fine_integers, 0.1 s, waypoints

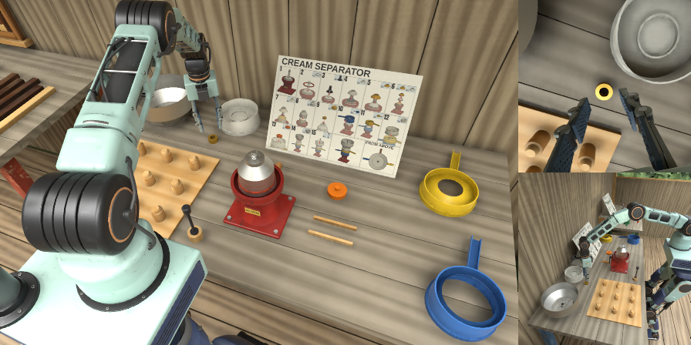R 645 207 64, 1 0 -100, 56 -83 0, 50. Base. Camera -133 -340 815, 61 30 -73, 37 -92 -7
64480,20695,6443,30035,9153,90,5017,0,0,0

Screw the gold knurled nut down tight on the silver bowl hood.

64480,20695,3443,30036,9157,83,5017,-7,-3,0
